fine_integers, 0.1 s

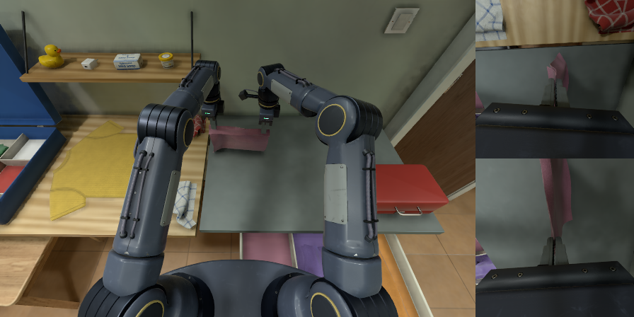R 633 -102 972, 1 0 -100, 99 -14 1, 3. L 658 94 971, 0 0 -100, 99 -14 0, 2. Base. Head 0 52. Camera 50 0 1536, 61 0 -79, 0 -100 0
63284,-10246,97180,23729,20565,107,254,65785,9435,97082,-23744,-20557,71,240,0,0,0,1,9065

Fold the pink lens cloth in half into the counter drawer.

62930,-10257,97984,23825,20467,93,0,65550,9512,97889,-23826,-20446,85,0,21,19,1,-9,9067
